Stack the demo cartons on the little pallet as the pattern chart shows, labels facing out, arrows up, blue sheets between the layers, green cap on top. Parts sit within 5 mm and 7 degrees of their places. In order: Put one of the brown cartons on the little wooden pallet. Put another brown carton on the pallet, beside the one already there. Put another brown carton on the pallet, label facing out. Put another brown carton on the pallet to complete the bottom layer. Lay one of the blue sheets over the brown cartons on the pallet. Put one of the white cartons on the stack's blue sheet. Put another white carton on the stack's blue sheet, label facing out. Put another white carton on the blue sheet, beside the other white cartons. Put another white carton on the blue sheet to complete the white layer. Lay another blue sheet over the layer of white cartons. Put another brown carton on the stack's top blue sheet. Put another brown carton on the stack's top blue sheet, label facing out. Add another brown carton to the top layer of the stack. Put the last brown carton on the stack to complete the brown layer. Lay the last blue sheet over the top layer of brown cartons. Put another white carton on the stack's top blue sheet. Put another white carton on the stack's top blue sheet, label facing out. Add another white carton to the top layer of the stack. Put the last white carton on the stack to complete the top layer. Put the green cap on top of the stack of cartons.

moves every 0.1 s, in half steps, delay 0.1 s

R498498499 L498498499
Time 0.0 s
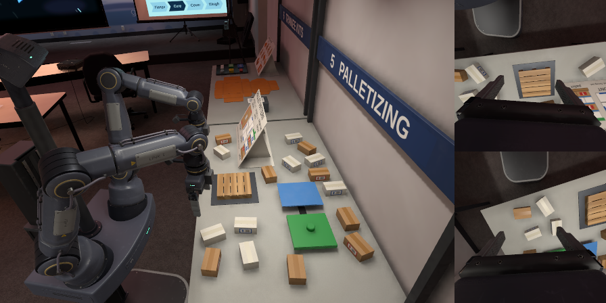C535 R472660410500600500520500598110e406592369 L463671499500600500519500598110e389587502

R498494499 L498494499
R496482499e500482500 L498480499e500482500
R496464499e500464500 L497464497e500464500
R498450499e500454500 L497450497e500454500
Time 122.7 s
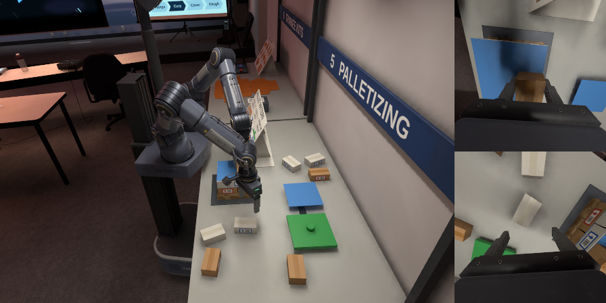C535 R511701445501600500450500587090e453589452 L507699502500600500600500501057e492592563

hold
hold
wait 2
R504500506498494500492 L500480502
R512500514498486498500 L500460504
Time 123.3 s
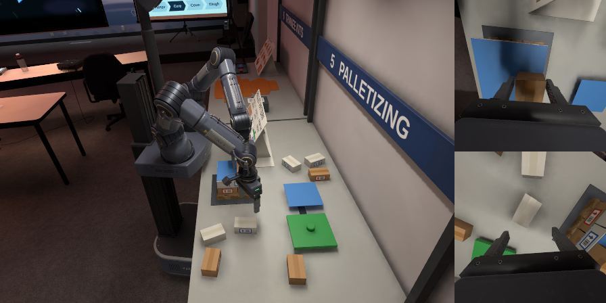C535 R511701445501600500450500586090e453589452 L507699502500600500600500501066e492592563

R524502524500476496500 L502432512
R534504532500466496500 L506414524
R538504536498462494500 L520412546
R538506538498462494500 L530422568
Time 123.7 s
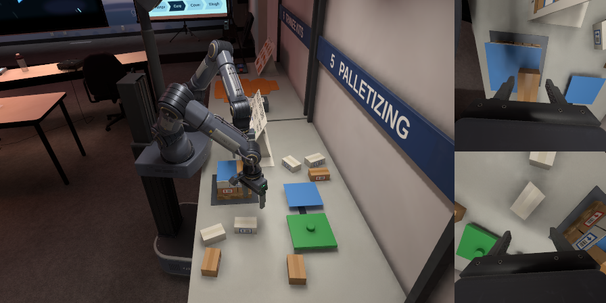C535 R517702450503600500433502575082e456590452 L508684505500600499600500501066e490586569

R538506536498462494500 L534432582
R540504536498462494500 L536436586
R538504534496462494500e522520494 L536440586
R540504536496462494500 L536438590
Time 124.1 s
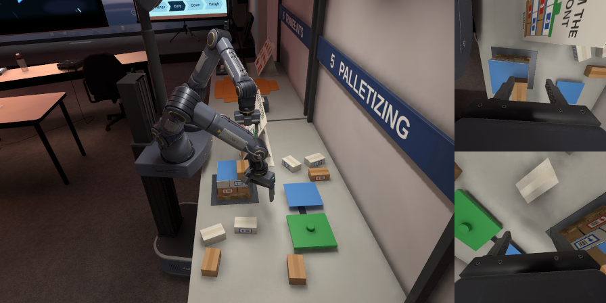C535 R525703457507600500416506553082e461593452 L516670522500600499600500501066e488577585

R536506536496462494500 L536440588
R536506536496462494500 L536440586
R540506536496462494500 L538438588
R540504536496462494500 L536440588
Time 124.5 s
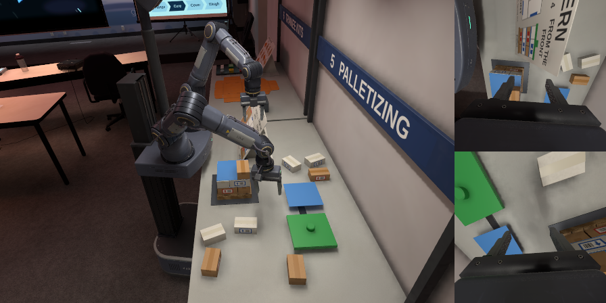C535 R534705465511599499404511527082e466597451 L524657540500600499600500501066e485572601

R538504536496462494500 L534444582
R538504536494462492500 L532446576
R538506536494462492500 L524460560502500498500
R536504536494464494500 L514476536
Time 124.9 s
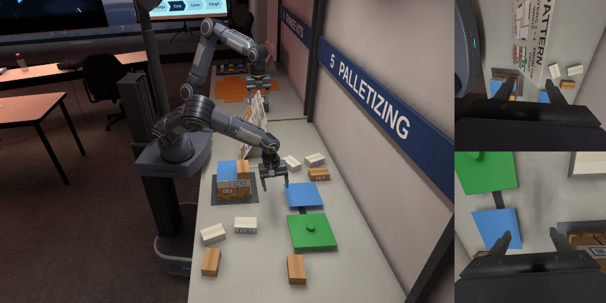C535 R542707472516599500401516499082e472601452 L531645557500600499600500501066e480570613

R538506536494462494500 L506488518
R538504534494464494500 L500496506500500500500
R538506534492464494500 L498498502
R538504536492462494500
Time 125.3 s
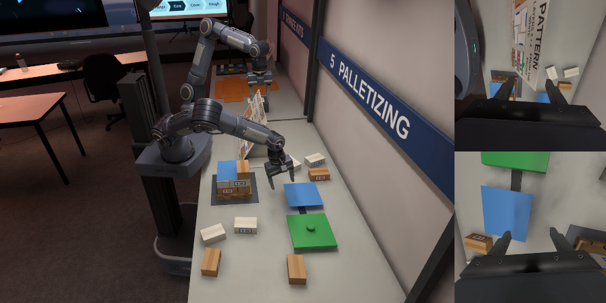C535 R551708479520598500406519472082e478605454 L533643560500600500600500501066e479570615

R538504536492462494500
R536504536492464494500
R538506536492464492500
R538506534490464492500
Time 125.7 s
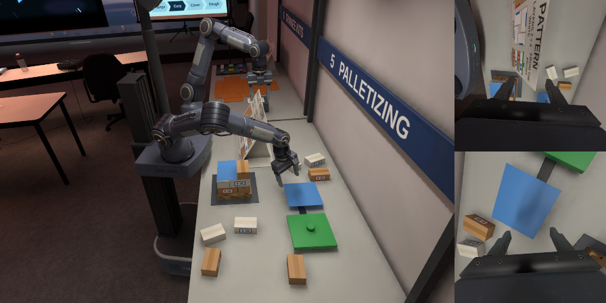C535 R559709487523597500418520446082e485610457 L533643560500600500600500501066e479570615

R538506534490462494500e528530514
R538504534490462494500e526528514
R536504534490464494500e526526516
R536504536490466494500
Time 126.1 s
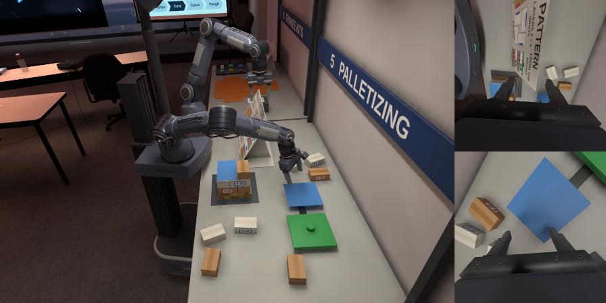C535 R567711494528596500437518424082e491615461 L533643560500600500600500501066e479570615

R538506536488464494500
R540504536488462492500
R538504536488464492500
R538504536488464494500
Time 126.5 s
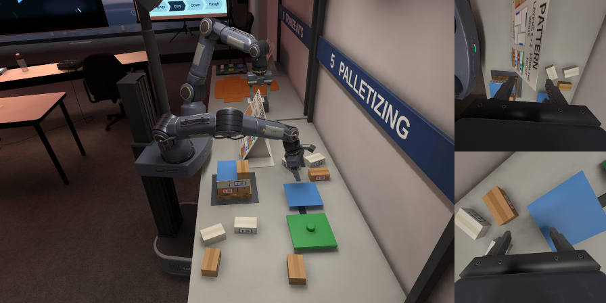C535 R576712501532595500461514409082e496620465 L533643560500600500600500501066e479570615

R538504534488464494500
R538504534488464494500
R536506532488466494500
R532504530488470494500
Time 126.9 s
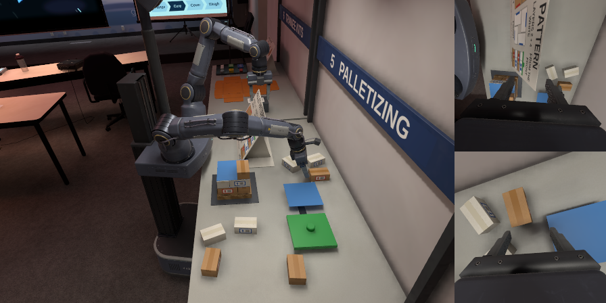C535 R584714508535594501486506401082e501625471 L533643560500600500600500501066e479570615

R524502522490476494500
R516500516494484496500
hold
hold
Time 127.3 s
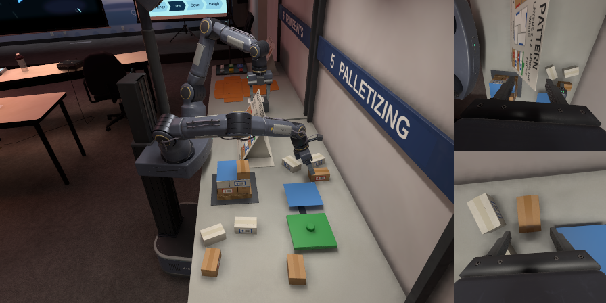C535 R589715513538593501502500400082e504628476 L533643560500600500600500501066e479570615

hold
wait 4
R500508500
R506520500
R512534500
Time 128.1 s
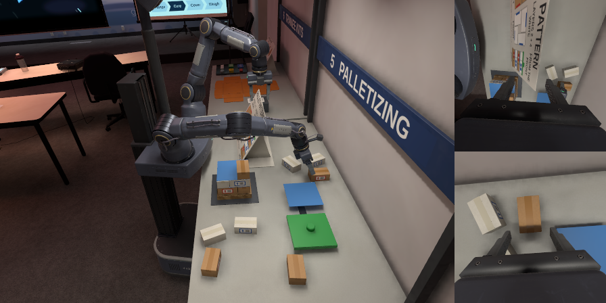C535 R589715513538593501501500400082e505629476 L533643560500600500600500501066e479570615

R516544502498498500500
R514540502
R510530500e508534510
R506518500e502526502
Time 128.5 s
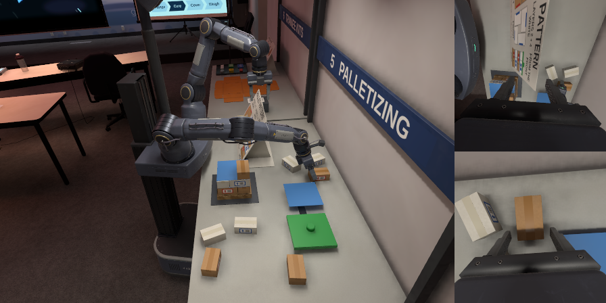C535 R592724513537593501502500400082e507636479 L533643560500600500600500501066e479570615

R502512500500500500462
R502504500
R500502500
hold
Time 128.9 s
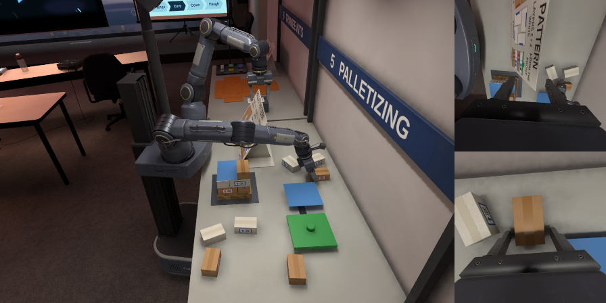C535 R594727513537593501502500400082e508640480 L533643560500600500600500501066e478570615

hold
hold
hold
hold
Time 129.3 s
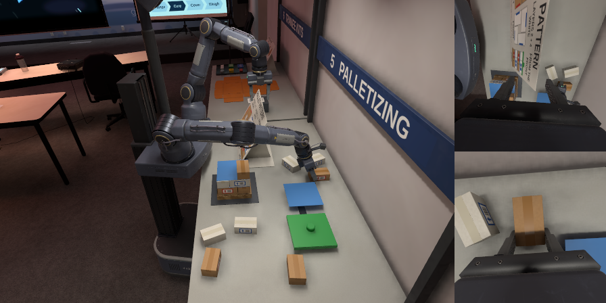C535 R594727513537593501503500400054e508640480 L533643560500600500600500501066e478570615

hold
R498480500
R496460500500502500500
R486430500502506500500
R468414496502512502500
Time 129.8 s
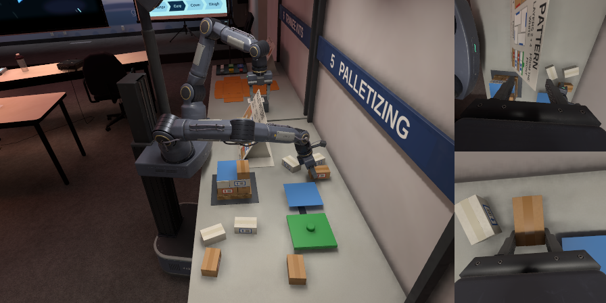C535 R593722513537593500501500400054e508637479 L533643560500600500600500501066e479570615

R442418490502522504500
R420432488504532508500
R408448486504536508500e462430474
R406458486502538508500
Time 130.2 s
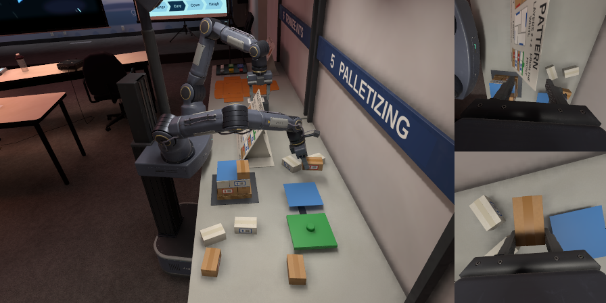C535 R581706511534594496484502401054e502621475 L533643560500600500600500501066e478570615

R406462486502538508500
R406462484502538508500
R406462484502538506500
R406462486500538506500
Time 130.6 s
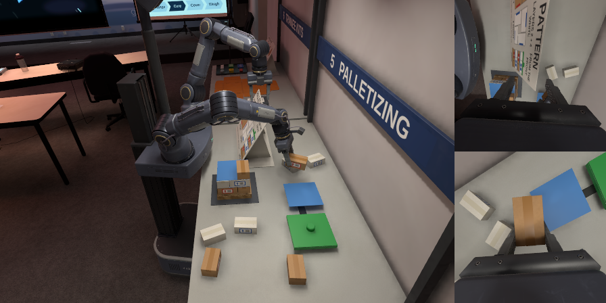C535 R561698508528596489458502409054e492606471 L533643560500600500600500501066e479570615

R406462486500540506500
R408462486500538504500e452450494
R406464488498538504500e452454496
R406466492498538504500
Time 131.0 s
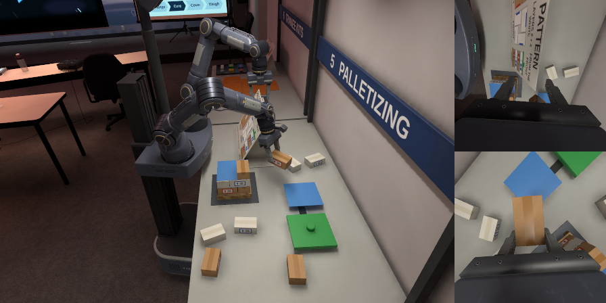C535 R542690504521596483434501425054e482594470 L533643560500600500600500501066e479570615

R408472498498538502500
R408476502496538502500
R406480506496540500500
R408484510496540500500
